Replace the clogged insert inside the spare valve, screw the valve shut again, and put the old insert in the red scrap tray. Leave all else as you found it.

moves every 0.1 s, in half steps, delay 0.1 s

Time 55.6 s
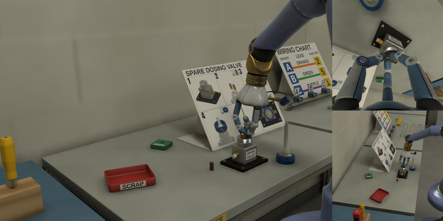C514 R557585508486599508422494437006t500488646i511506646m492504646e587488432

Rt501509495i491491494m506495496
R502500500t500503499i497497498m502498499
Rt500499500i501500500m499500500
Rt500499500i501501500m499501500
R500500500t500498500i502501500m499501500
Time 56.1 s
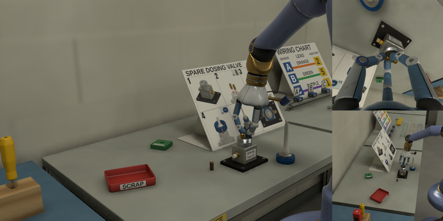C514 R558585508486599508422494437009t500487647i511507646m491505646e587488432

Rt500498500i503501500m498501500
Rt500494500i506502500m494504500
Rt500494500i508504500m492505500
Ri508504500
Ri507503501
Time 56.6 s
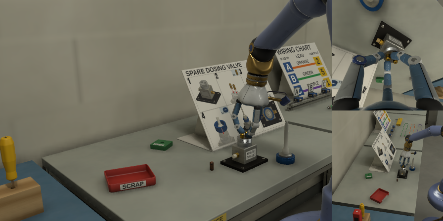C514 R558585508486599508422494437016t500483647i514509646m487507646e587488432

R500496500i506502501
R500480500
R502462500t500498500i501501501m499501501
R510444500i498499500m499501500
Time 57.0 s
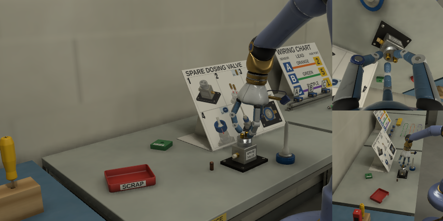C514 R558583508486599508422494437028t500480647i522512647m482510646e587487431

R527438499498500498500t500496500i499500500m497502500
R557458498494502491500t500495500i501501500m495503500
R584482497490504486500t500498500i500501500m497501500
R596496497490506486500t500494500i505503500m494503500
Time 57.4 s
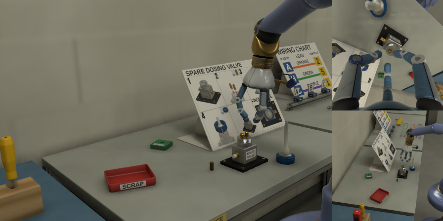C514 R564572507489599507422495438032t500476647i522512647m480512646e589486427

R594500495492506486500t500498500i502501500m498501500
R576502495494504489500t500493500i506503500m494504500
R553502497496502491500
R527502499497502495500
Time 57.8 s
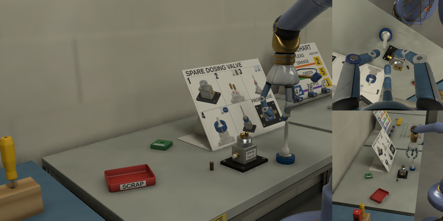C514 R584571506497600502419499441041t500471647i525514647m475514647e591486427

hold
Ri501501500
R500500500
R500502500
R500518502
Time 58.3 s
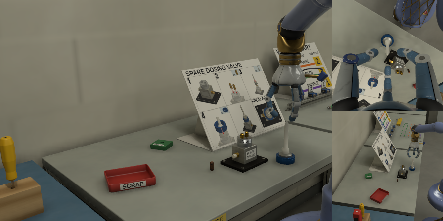C514 R587572506499600500419500442050t500467647i528516647m472517647e591486428

R500536502t500502500i498499500m501499500
R502554500t500501500i499499500
R502566500t500503500i497498500m502498500
R500568500t500505500i496497500m504497500
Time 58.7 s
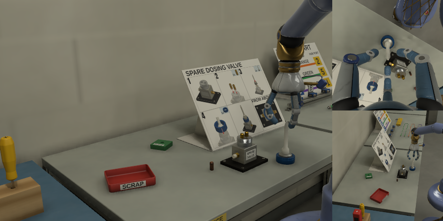C514 R587579506500600500419500442048t500468647i528516647m472516647e591487430

R500564500t500506500i495497500m504498500
R500552500i496498500m505498500
R500538500t500503499i496498499m504498499
R500518500t500506498i492495497m508496497
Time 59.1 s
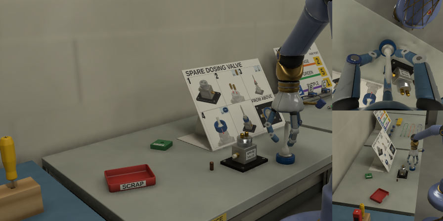C514 R587593506500600500419499442038t500474647i523513647m476514647e591489436

Rt500501500i499500500m501499500
hold
Rt500497501
Rt500502501i499499501m501500501
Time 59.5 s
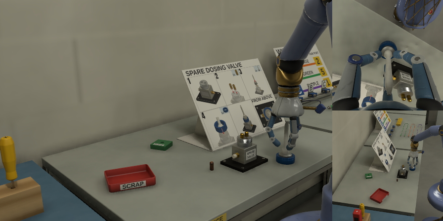C514 R587595506500600500419500442033t500476647i521512647m479512646e591489437

R498500498t500505500i496497500m504498500
Ri495497500
Rt500506500i495497500m504497500
R500500500t500505500i495497500m504498500
Rt500505500i495497500m504498500
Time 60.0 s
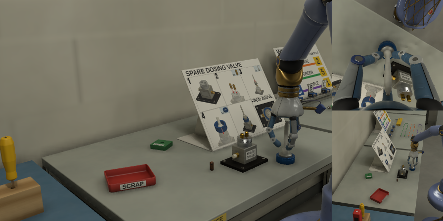C514 R587595506500600500419500442023t500481647i517510647m482510646e590489437

Rt500506500i495497500m504498500
Rt500505500i495497500m504497500
Rt500505500i495497500m504497500
Rt500500499i498499499m504497500
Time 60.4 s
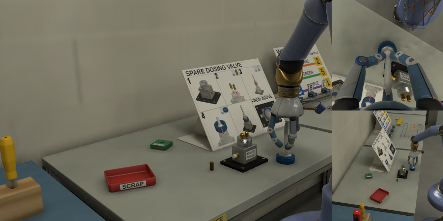C514 R587595506500600500419500442012t500487647i512507647m487508647e590489437

Rm505498500
Rt500506497i493496496m505497497
Rt500513494i485491491m512494492
Rt500515493i482490489m514492490
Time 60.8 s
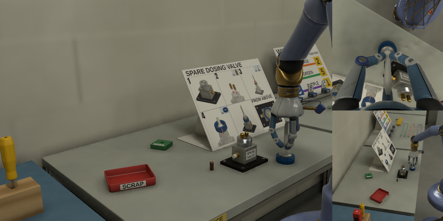C514 R587595506500600500419500442009t500487647i511506647m489506647e590489437

Rt500513494
Rm514491491
R500486500i483489490
R500468500
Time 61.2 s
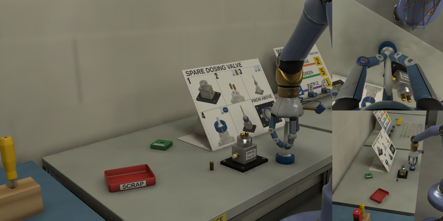C514 R587595506500600500419500442007t500490646i510506647m490506646e590489437

R498452500
R494438501t500513493i483489489m516491490
R490424500t500515492i481488487m518490488
R486412500t500517491i479487485m520489487
